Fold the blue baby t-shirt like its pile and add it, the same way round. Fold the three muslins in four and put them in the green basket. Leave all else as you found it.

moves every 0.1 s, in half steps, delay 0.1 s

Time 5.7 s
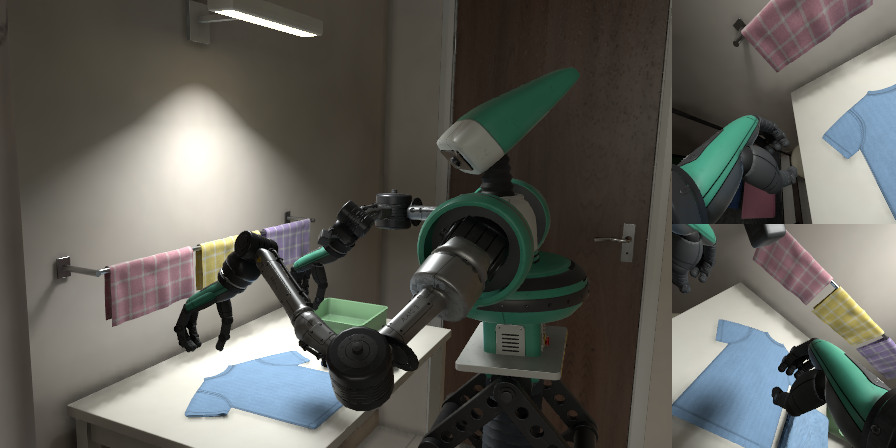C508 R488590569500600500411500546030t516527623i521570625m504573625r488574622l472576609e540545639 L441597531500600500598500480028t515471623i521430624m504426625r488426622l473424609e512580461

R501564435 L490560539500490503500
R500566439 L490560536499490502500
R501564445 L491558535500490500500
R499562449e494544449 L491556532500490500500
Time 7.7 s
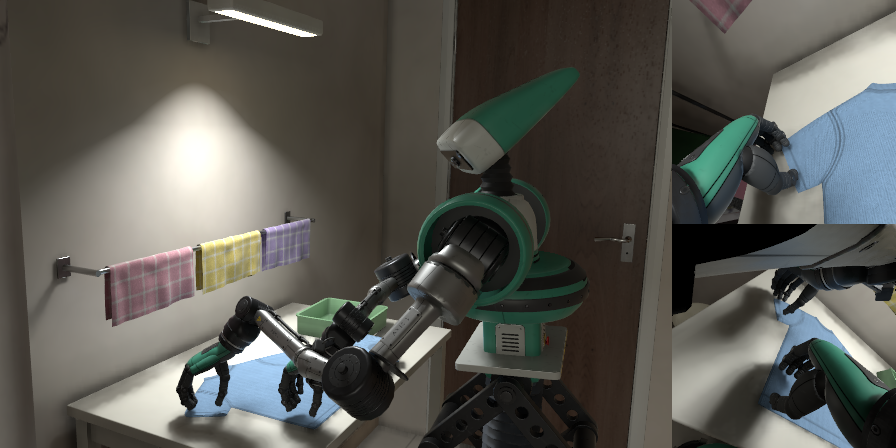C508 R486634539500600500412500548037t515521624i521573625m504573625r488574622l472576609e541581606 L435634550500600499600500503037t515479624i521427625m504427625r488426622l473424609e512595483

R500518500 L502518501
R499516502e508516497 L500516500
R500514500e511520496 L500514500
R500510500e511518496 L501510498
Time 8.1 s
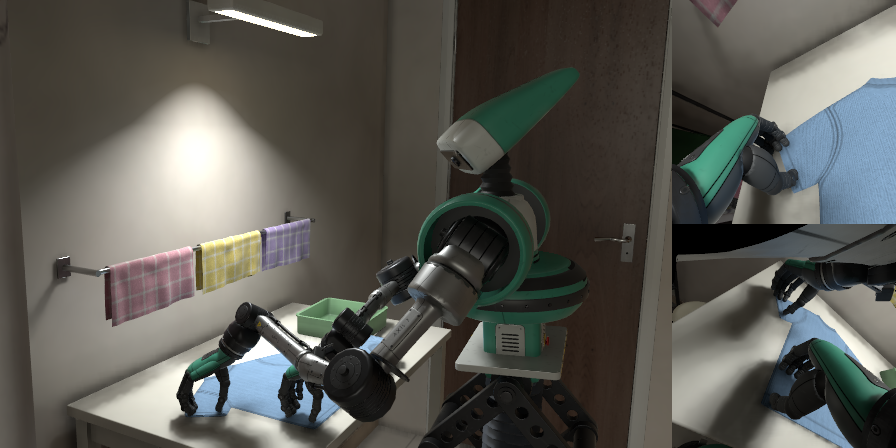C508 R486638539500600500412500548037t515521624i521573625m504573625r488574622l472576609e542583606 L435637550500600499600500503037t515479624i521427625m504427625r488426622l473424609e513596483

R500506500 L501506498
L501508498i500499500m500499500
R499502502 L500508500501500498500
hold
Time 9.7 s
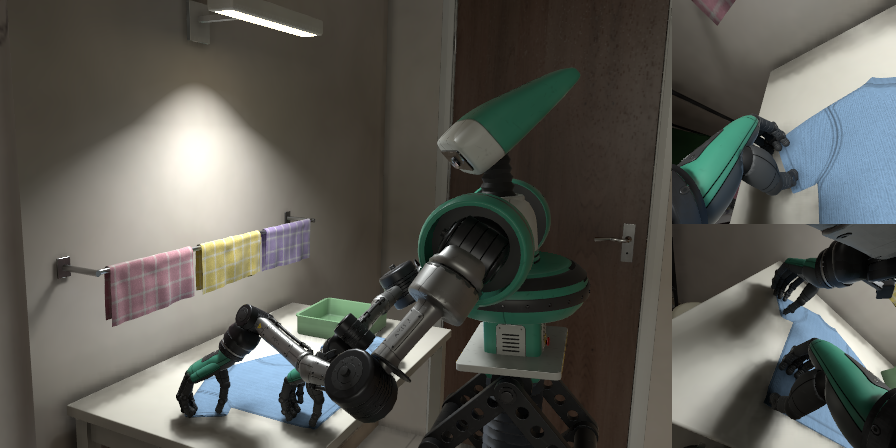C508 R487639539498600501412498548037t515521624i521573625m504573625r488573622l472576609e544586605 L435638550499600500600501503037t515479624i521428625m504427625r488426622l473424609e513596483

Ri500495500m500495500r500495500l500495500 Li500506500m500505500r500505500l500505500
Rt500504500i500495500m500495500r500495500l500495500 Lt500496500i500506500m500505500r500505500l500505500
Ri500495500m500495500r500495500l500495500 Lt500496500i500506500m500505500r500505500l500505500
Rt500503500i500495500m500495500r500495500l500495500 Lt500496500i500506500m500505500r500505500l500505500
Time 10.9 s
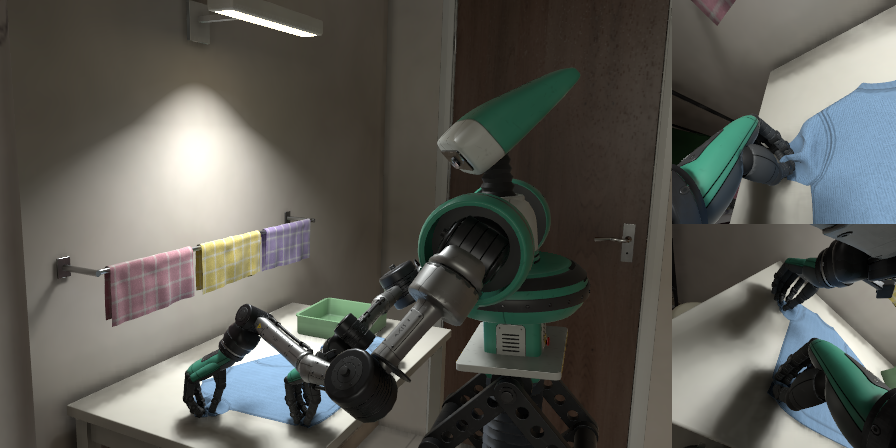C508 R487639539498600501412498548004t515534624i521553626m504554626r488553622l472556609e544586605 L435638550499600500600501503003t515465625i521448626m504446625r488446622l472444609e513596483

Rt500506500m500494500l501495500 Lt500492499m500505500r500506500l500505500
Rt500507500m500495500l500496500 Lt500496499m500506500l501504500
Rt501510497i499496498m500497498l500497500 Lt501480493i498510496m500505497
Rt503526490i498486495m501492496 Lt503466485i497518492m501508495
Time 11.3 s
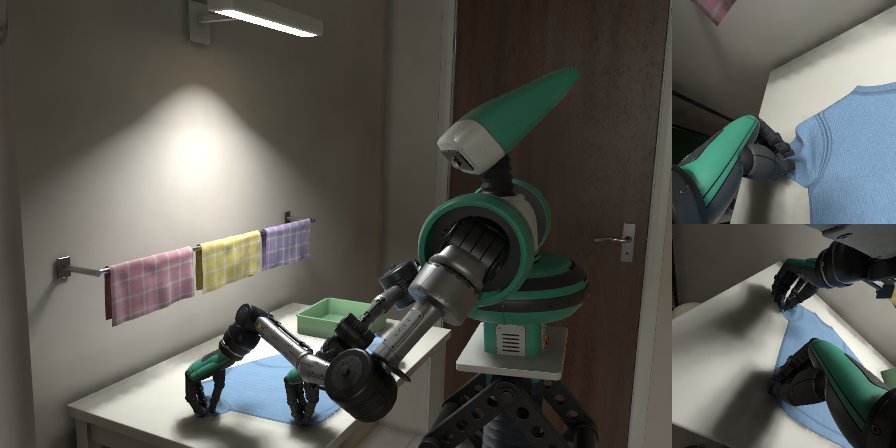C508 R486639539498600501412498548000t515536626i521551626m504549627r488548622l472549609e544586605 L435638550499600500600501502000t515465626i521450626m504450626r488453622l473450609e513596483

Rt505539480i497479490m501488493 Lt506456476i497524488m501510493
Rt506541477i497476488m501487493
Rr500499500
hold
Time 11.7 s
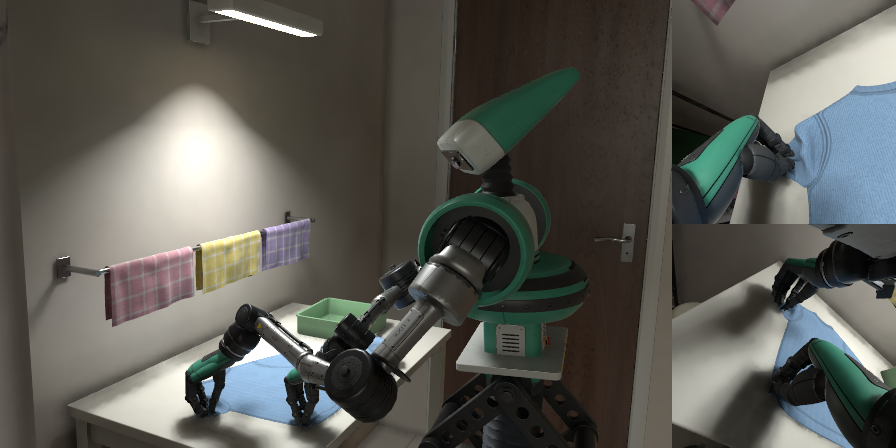C508 R487639539498600501412498548000t515539625i522549625m505549626r488547622l472549609e544586605 L435638550500600500600500502000t515463625i521450625m504450625r488453622l473451609e513596483

hold
Rt506539478
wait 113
R500496500 L500494500497504500500
R502492501499500502500 L502482501497506500500
R502488501496500502500 L500476503497508503500
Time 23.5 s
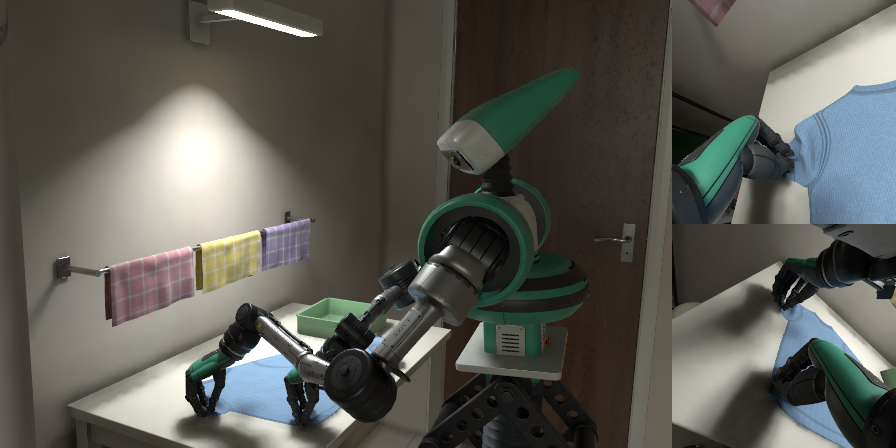C508 R487639539498600501412498548000t515539624i522549625m505549626r488547622l472549609e544586606 L435636550500600499600500500000t515462625i521450626m504451625r488453622l473451609e513596482

R503488503 L502474504497510503500
R502488504496500502500 L505472507496512502500
R502486504496500502500 L505470507497512500500
R503486505496500502500 L504470511496512502500
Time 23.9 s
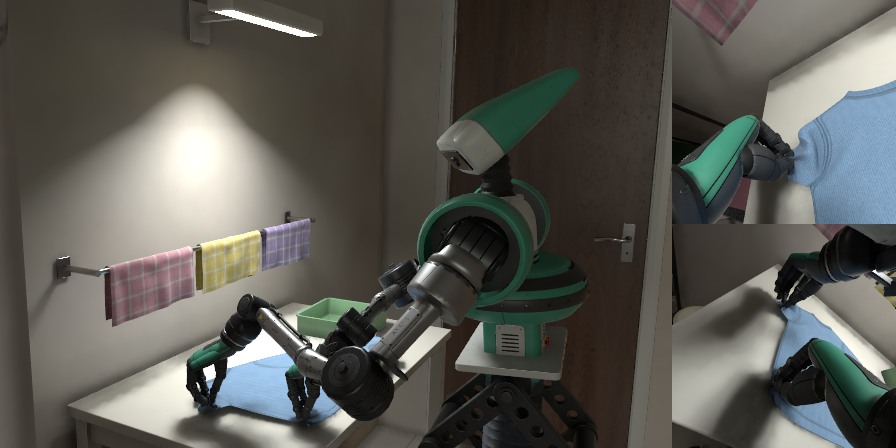C508 R487636540496600498412498548000t515539624i522549625m505549626r488547622l472549609e544586608 L436631551498600497600502492000t515462625i521450626m504451625r488453622l473451609e512594481

R505486507495500503500 L505470515496514502500
R503486508495500503500 L510468519494514500500
R505486510495500503500 L511466520494516500500
R506486511495500503500 L512468526494516500500
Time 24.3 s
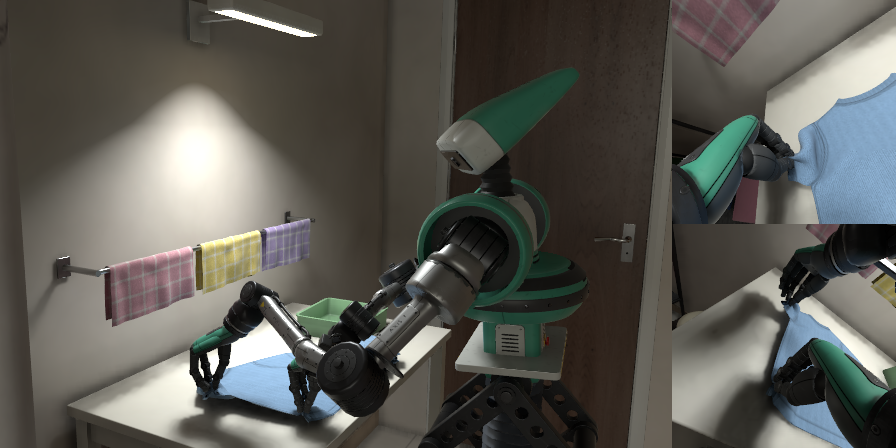C508 R488633541494600494412498548000t515539624i522549625m505549626r488547622l472549609e544586612 L438624554496600493598503482000t515462625i521450626m504451625r488453622l473451609e510593482

R507486514493500502500 L513470530494516500500
R508486515493500502500 L515472534493518502500
R508488515493500502500 L518476537493518502500
R508490518495500503500 L520478541494518500500e487490518
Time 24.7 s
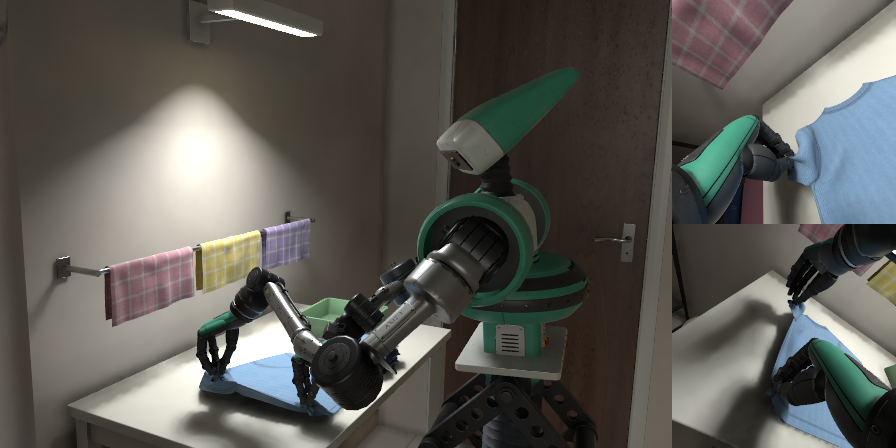C508 R489631544493599490412498548000t515539624i522549625m505549626r488547622l472549609e545586616 L440619560494599489596503471000t515462625i521450626m504451625r488453622l473451609e508592485

R510492519495500503500 L520482544494518500500
R510494519492500503500 L521486545493520502500
R510496519493500502500 L523492544493518499500
R506496511496500502500 L515494529496512499500
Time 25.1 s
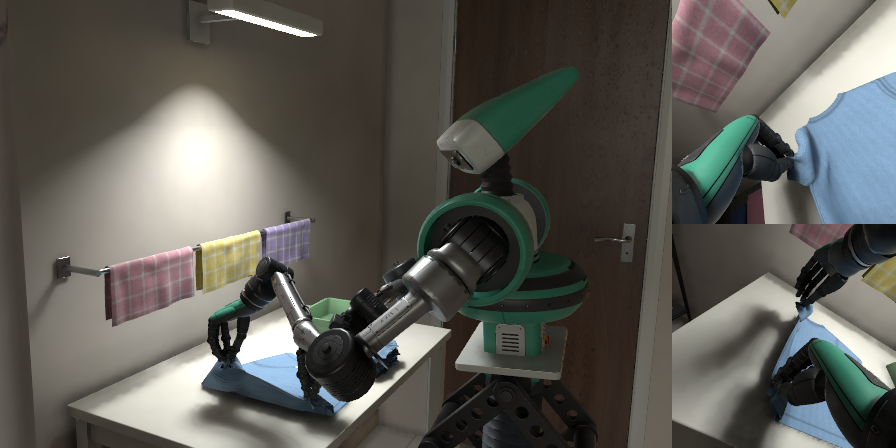C508 R491629547490598485412499548000t515539624i522549625m505549626r488547622l472549609e548587622 L445616569491599486591502458000t515462625i521450626m504451625r488453622l473451609e505590489

hold
R500500500
hold
hold
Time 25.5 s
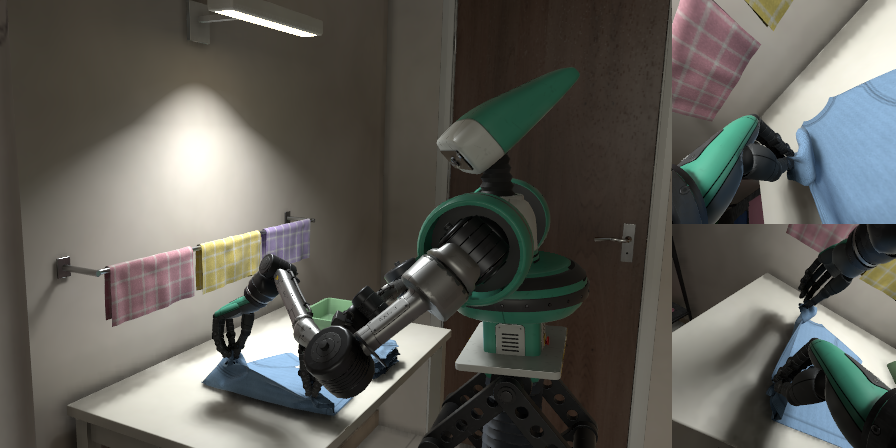C508 R491629548490598484412499548000t515539624i522549625m505549626r488547622l472549609e549588624 L446615571491598485589501455000t515462625i521450626m504451625r488453622l473451609e505590492

hold
hold
hold
hold
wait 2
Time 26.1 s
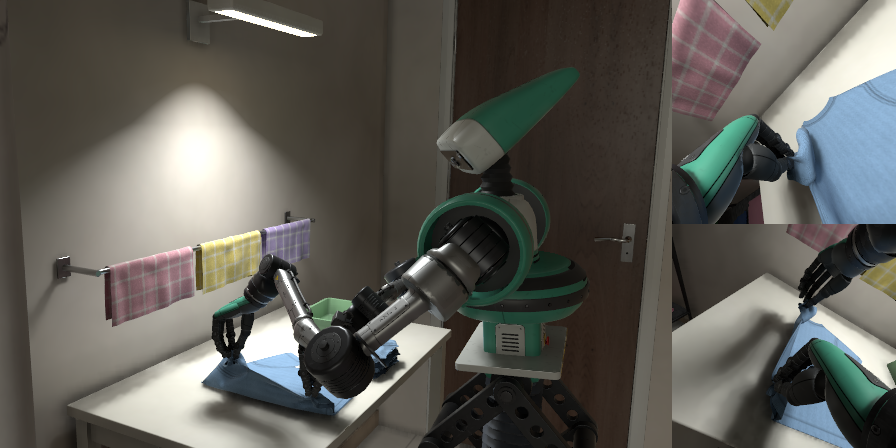C508 R491629548490598484412499548000t515539624i522549625m505549626r488547622l472549609e549588624 L446615571491598485589501455000t515462625i521450626m504451625r488453622l473451609e505590492

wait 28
R503500503497500500500 L503500505496502502500
R503500505496500502500 L507500514495506503500
R505500510495500503500 L510500519492508503500
R505500510492498503500e509500524 L512502523490508502500
R506502511492498503500e512500526 L513504525487510502500
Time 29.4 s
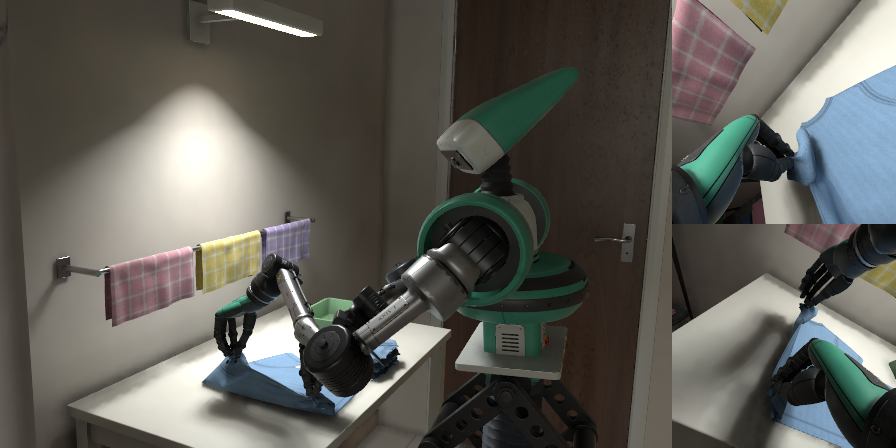C508 R492629549489598481412499548000t515539624i522549625m505549626r488547622l472549609e550588626 L447616573489598481588501452000t515462625i521450626m504451625r488453622l473451609e504590494

R508502512490500505500e513502525 L515506526486512504500
R508504512490500505500 L515510529486514504500
R507506514489500504500 L515512532486514504500
R505504512489500504500 L515512532485514502500
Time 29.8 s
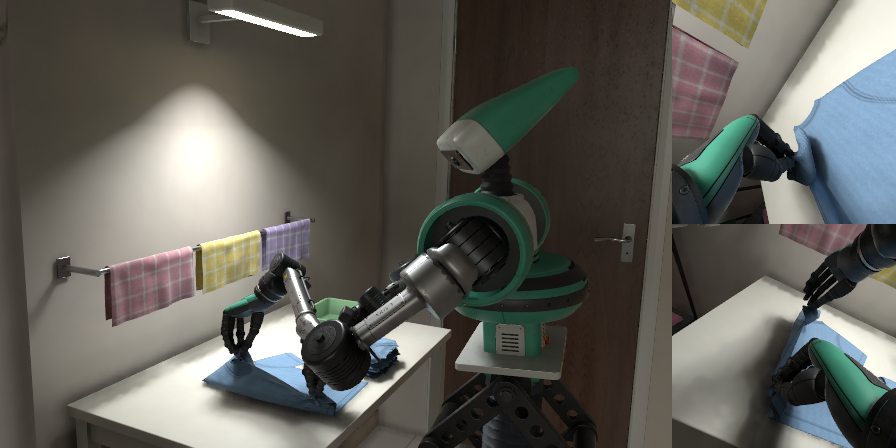C508 R493629552485595474412499547000t515539624i522549625m505549626r488547622l472549609e554589633 L450617579484595472583497444000t515462625i521450626m504451625r488453622l473451609e503589500

R507504514488500505500 L516516530485514502500
R507506514489500506500 L515518532483514504500
R505508512489500506500 L513522530482514503500
R505510510489500506500 L515526529483514501500
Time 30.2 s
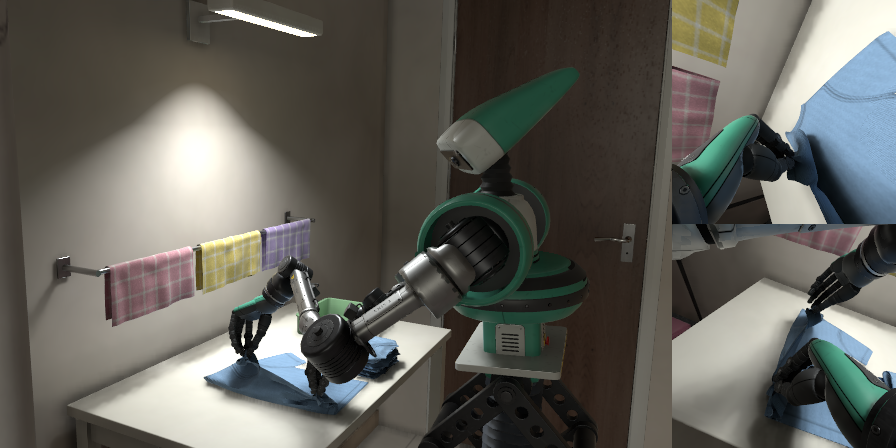C508 R494630554482592466412500548000t515539624i522549625m505549626r488547622l472549609e559590638 L453621585479590463577492437000t515462625i521450626m504451625r488453622l473451609e502589507

R505510510489500506500 L513530527483512501500
R505510510490500505500 L513534525483512501500
R505510510490500505500 L511534520486512501500
R505512510492500503500 L510532516490510499500
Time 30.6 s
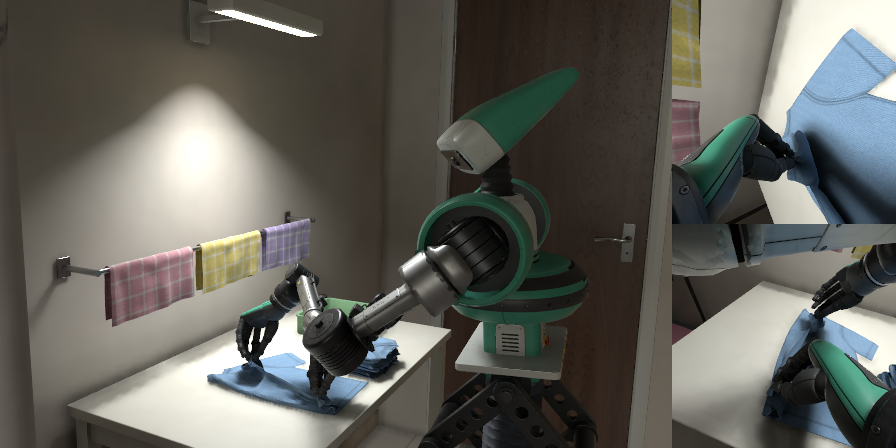C508 R495633556478589460412500548000t515539624i522549625m505549626r488547622l472549609e563592642 L455627590475585454571484432000t515462625i521450626m504451625r488453622l473451609e503589514

R505512507492500503500 L507532514491510498500
R503510505493500505500 L506530511491508498500
R503510505495500503500 L505528507493506499500
L503516505497504500500
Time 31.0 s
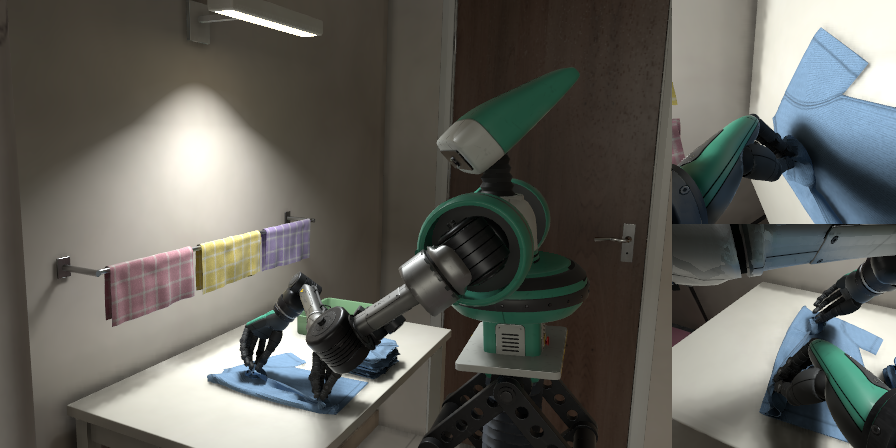C508 R496635557476586455412500548000t515539624i522549625m505549626r488547622l472549609e566593644 L456633593473582450567479429000t515462625i521450626m504451625r488453622l473451609e504589517

hold
hold
hold
hold
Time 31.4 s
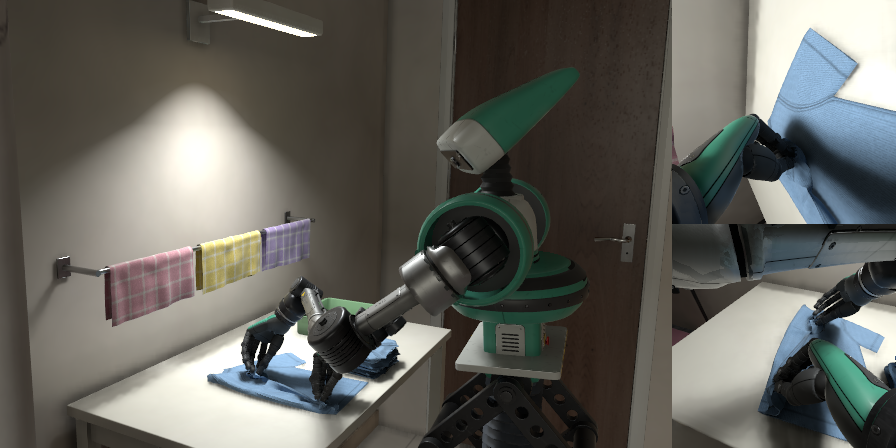C508 R496635558475586454412500548000t515539624i522549625m505549626r488547622l472549609e567593644 L457635593472581449566478428000t515462625i521450626m504451625r488453622l473451609e505589518

hold
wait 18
R498494496499500502500 L498490496
R497490492 L495482493
R496486486496500502500 L494476489499498502500
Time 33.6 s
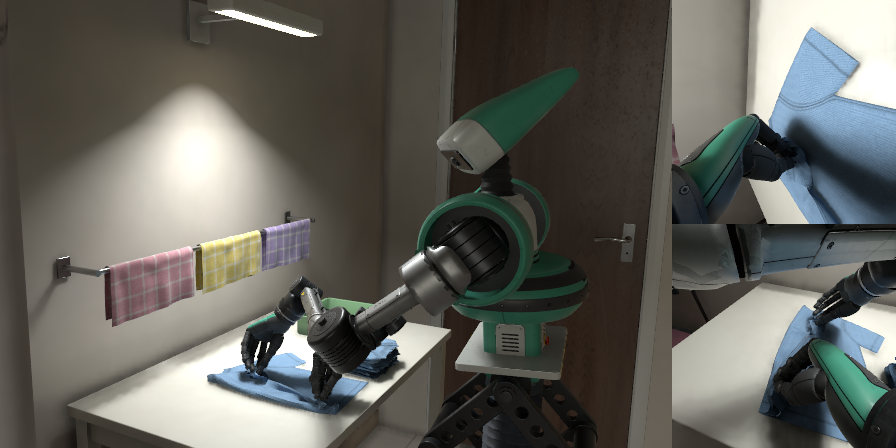C508 R495634557475585454412500548000t515539624i522549625m505549626r488547622l472549609e567593644 L456634593472581449566478428000t515462625i521450626m504451625r488453622l473451609e504589517

R496486486496500502500e490496496 L493474486497498503500e488488492
R496488486495500503500 L492478485496496505500
R495492488495500503500 L492484485496496505500
R496500486495500503500 L492494485496496505500
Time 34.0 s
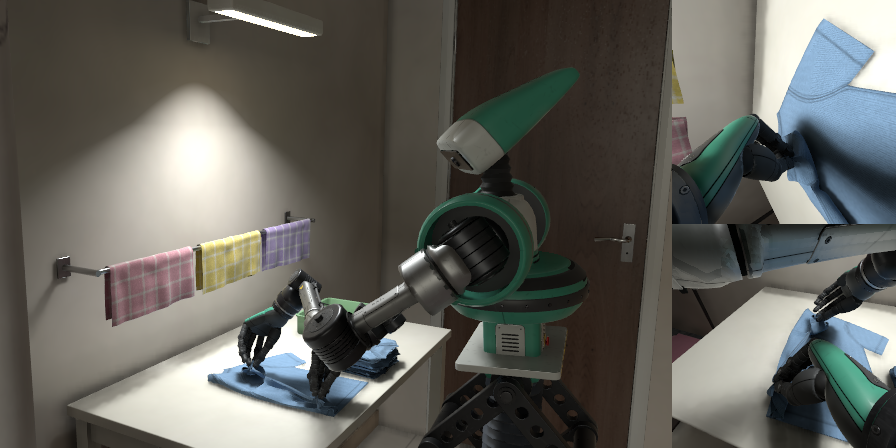C508 R495632554473583451412500548000t515539624i522549625m505549626r488547622l472549609e565593643 L455630590471580447568478430000t515462625i521450626m504451625r488453622l473451609e503588515

R498502487492500503500 L492500482498496506500
R496506489492500503500 L492510482496494507500
R497508492493500505500 L492516485496494507500
R498510493495500503500 L494520489495496506500
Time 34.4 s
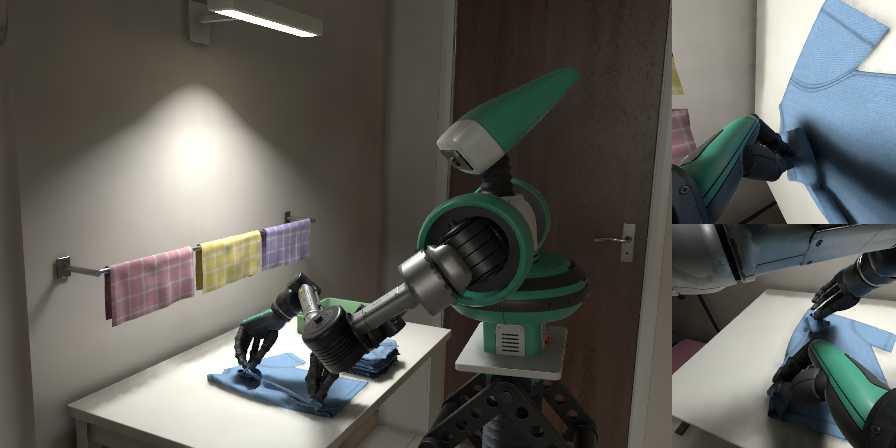C508 R493633552471580447412500548000t515539624i522549625m505549626r488547622l472549609e566594642 L453630586469577444571480433000t515462625i521450626m504451625r488453622l473451609e503588514

R500510497495500503500 L495518490496496505500
R500506497 L498512493
L500504497500500503500
hold
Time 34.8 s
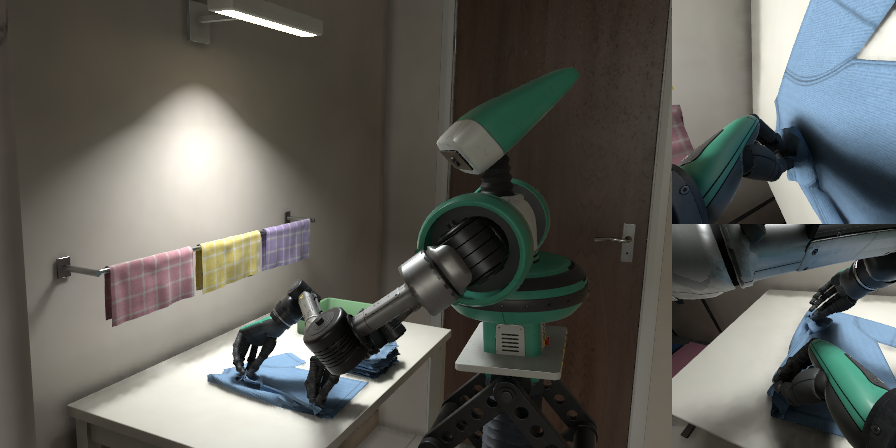C508 R493635551470578445412500548000t514539624i522549625m505549626r488547622l472549609e568595642 L452634584468575442573481435000t515462625i521450626m504451625r488453622l473451609e503589514

L500498500
hold
hold
L500498500
hold
L500498500
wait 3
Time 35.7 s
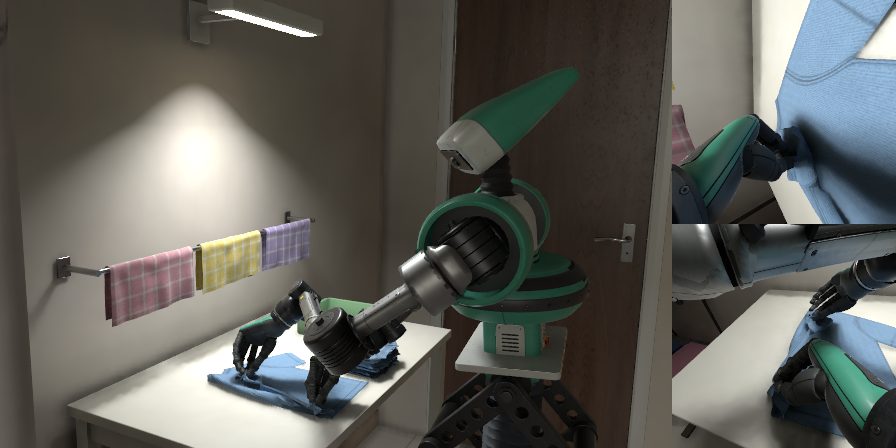C508 R493635551470578445412500548000t514539624i522549625m505549626r488547622l472549609e568595642 L452633584468575442573481435000t515462625i521450626m504451625r488453622l473451609e503589514

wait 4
R498496499501500498500 L495490496501500498500
R498492496 L492482491
R497490495504500498500 L489474485503498500500
R495490493505500497500 L487472481506496500500
R494488492505500497500 L484466478508496499500
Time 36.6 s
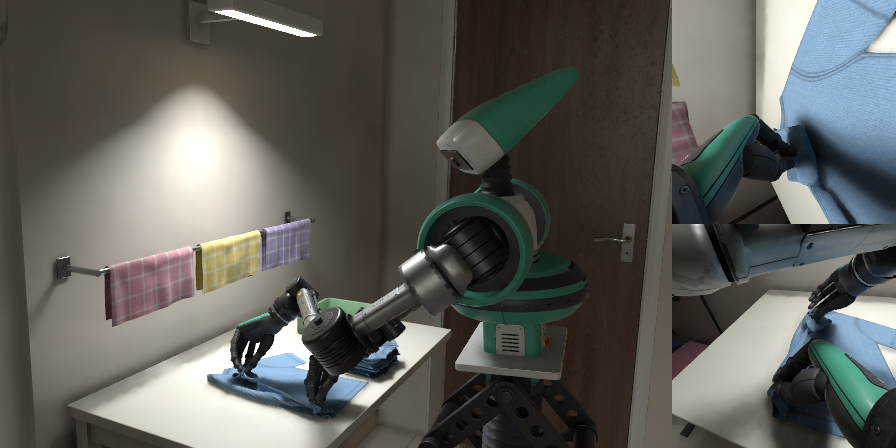C508 R493633550471579447412500548000t514539624i522549625m505549626r488547622l472549609e566595640 L450629582469576443574482435000t515462625i521450626m504451625r488453622l473451609e502588511

R494488492504500498500 L481464476506496500500
R495488490504500498500 L481464476506496500500
R494490492504500498500 L481466476508496499500
R494490489 L483468474508494499500
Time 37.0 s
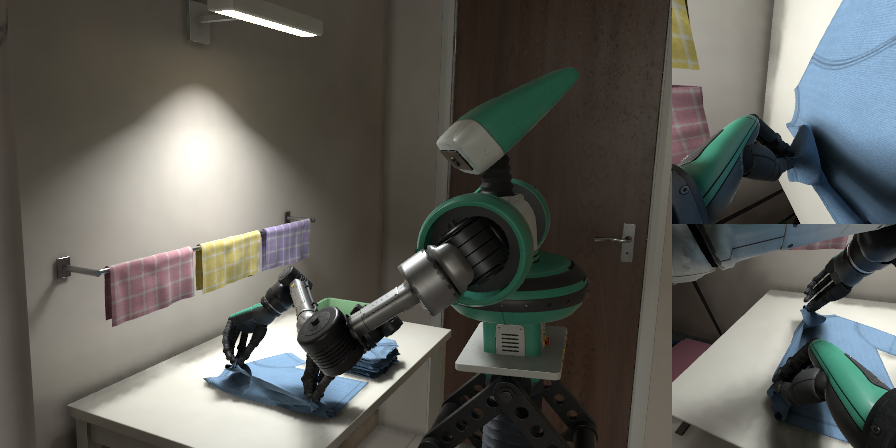C508 R491631548472582449412500548000t515539624i522549625m505549626r488547622l472549609e563594638 L446622578471579447575485436000t515462625i521450626m504451625r488453622l473451609e500586505

R492492491503500500500e485492490 L484472476507494501500
R494494492 L486476480507494501500
R495496493501500498500 L491482486
R500500500498500499500 L495490496500500500500
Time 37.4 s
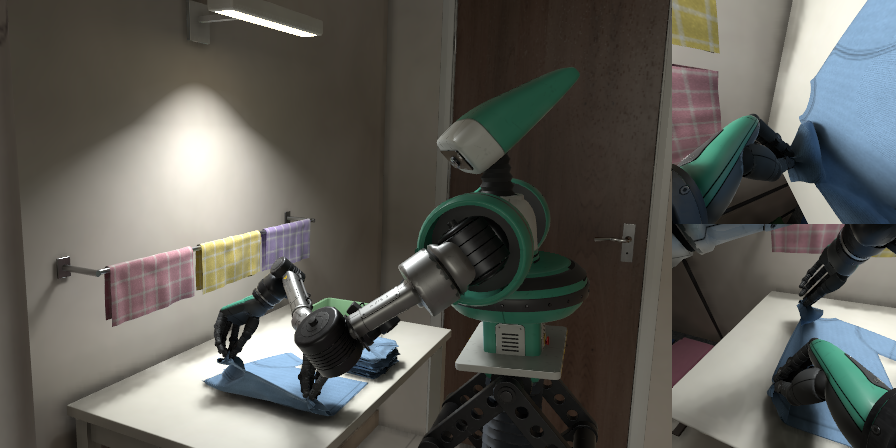C508 R490630547473582450412499548000t515539624i522549625m505549626r488547622l472549609e561593636 L444617574472582450578488438000t515462625i521450626m504451625r488453622l473451609e500585502

R502498504 L500498506494502500500
R505500507496500502500 L505502512490504502500
R503500508495500503500 L507504514487506502500
R505502510493500505500 L507506517486508501500
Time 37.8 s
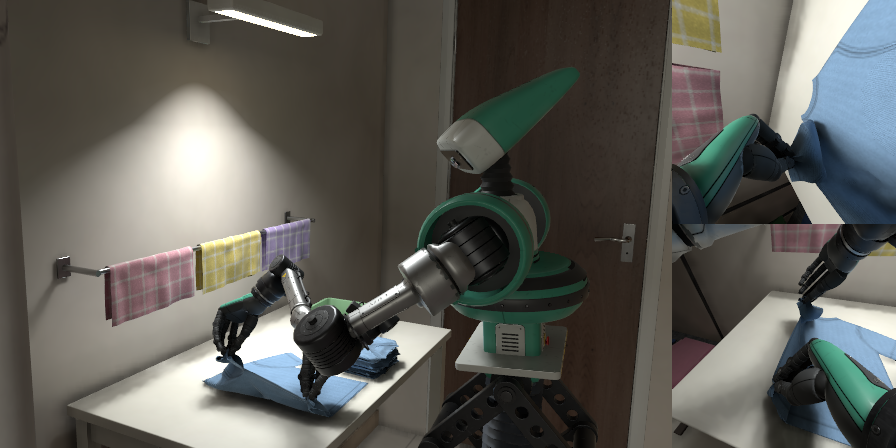C508 R490629547473582449412500548000t515539624i522549625m505549626r488547622l472549609e561593637 L443617574471580448577487438000t515462625i521450626m504451625r488453622l473451609e499584503

R506502511493500505500 L508510518486508501500
R508502512495500503500 L508514521484508500500
R507502514495500503500 L510516525484508500500
R507504514495500503500 L510516525483508501500
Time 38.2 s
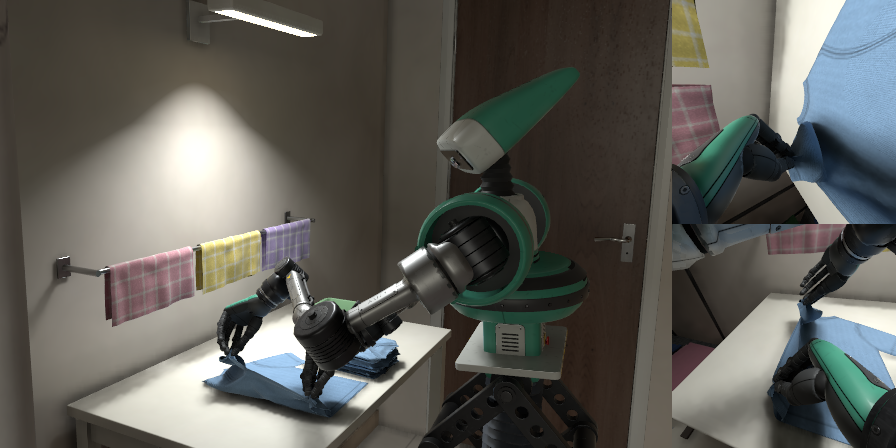C508 R491630549470579446412500548000t514539624i522549625m505549626r488547622l472549609e565594640 L445619577468574441574481435000t515461625i521450626m504451625r488453622l473451609e499584508

R507504514493500502500 L513520525483508501500e498494533
R506506511495500503500 L513524525484508500500e502494534
R506510511495500503500 L512528523484508500500e507500535
R506510511 L512530523486506501500
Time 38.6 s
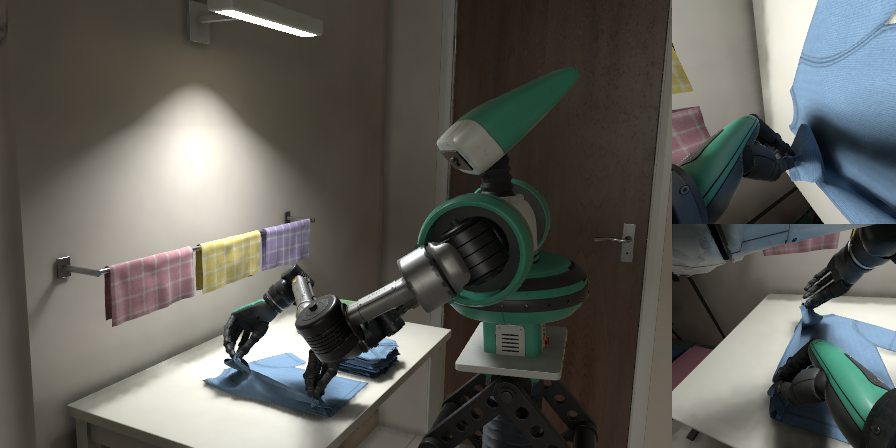C508 R492631552469576443412500548000t514540624i522549625m505549626r488547622l472549609e568595643 L447623582464566434570473434000t515461625i521450626m504451625r488453622l473451609e500583515

R506512511496500502500 L513532522487506499500
R505508510 L511526518490504499500
R505508507 L509522514492504501500
L506512508
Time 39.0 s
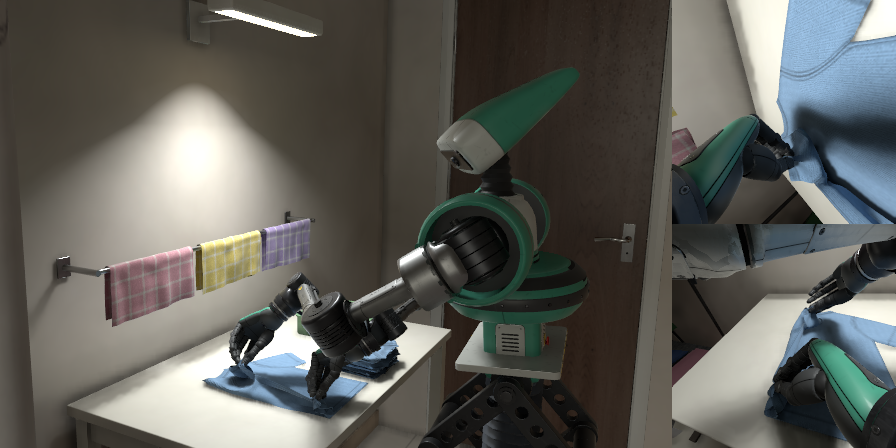C508 R494633554468574441412500548000t514540624i522549625m505549626r488547622l472549609e572595646 L449629587462559429568466435000t515461625i522449626m504451625r488453622l473451609e502584523

L503504503
L498500499500500500500
hold
L500498500
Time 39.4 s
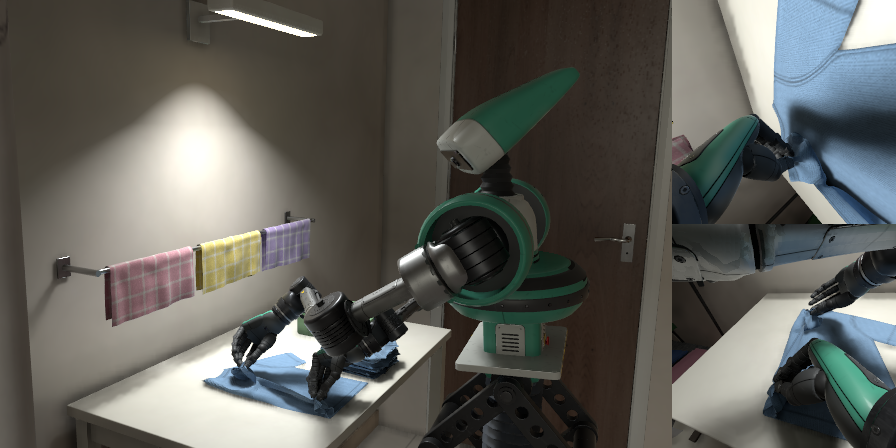C508 R494634554468574441412500548000t514540624i522549625m505549626r488547622l472549609e572595646 L450630587461558429567465435000t515461625i522449626m504451625r488453622l473451609e503584524

hold
hold
hold
hold
hold
hold
hold
hold
hold
hold
hold
hold
hold
hold
hold
hold
hold
hold
hold
Lt506460478
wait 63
Lm501512494
